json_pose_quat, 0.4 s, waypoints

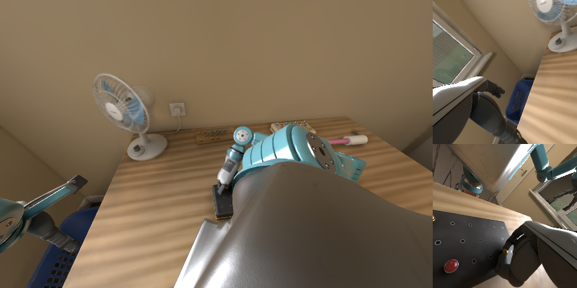R 204 -376 48, 2 5 -100, 30 95 6, 3, tips 17 34 106, 18 58 108, 7 45 63. L 471 -43 225, 0 0 -100, -100 0 0, 96, tips 15 12 123, 21 -106 124, 4 -106 125. Base. Head -68 42. Camera 123 -78 562, 28 -69 -67, -93 -38 0
{"right": {"position": [0.204, -0.376, 0.048], "rotation": [0.004, 0.152, 0.988, 0.028], "gripper": 0.003, "thumb": [0.017, 0.034, 0.106], "index": [0.018, 0.058, 0.108], "middle": [0.007, 0.045, 0.063]}, "left": {"position": [0.471, -0.043, 0.225], "rotation": [0.001, 0.708, -0.707, -0.001], "gripper": 0.096, "thumb": [0.015, 0.012, 0.123], "index": [0.021, -0.106, 0.124], "middle": [0.004, -0.106, 0.125]}, "base": [0.000, 0.000, 0.000], "head": [-1.182, 0.730]}

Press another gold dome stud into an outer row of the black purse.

{"right": {"position": [0.204, -0.376, 0.050], "gripper": 0.004, "thumb": [0.017, 0.032, 0.106], "index": [0.018, 0.059, 0.108]}, "left": {"rotation": [0.001, 0.707, -0.707, -0.002]}, "head": [-1.180, 0.731]}
